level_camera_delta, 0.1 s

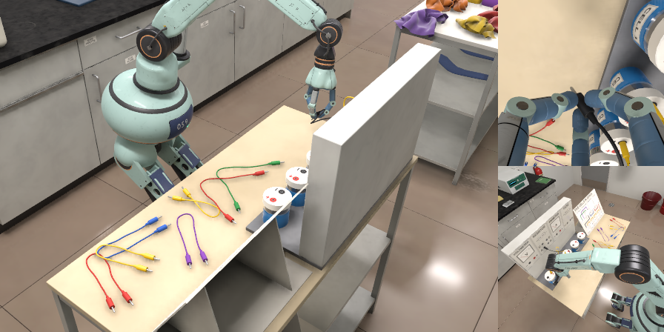R 228 852 1379, -8 98 -20, 55 -12 -83, 10, tips 0 -12 144, 12 6 145, -12 6 145. Base. Camera 984, 1 61 79, 100 -2 0

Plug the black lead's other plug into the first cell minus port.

R522484511487509494490t500499500i490498496m510499495 B500500500
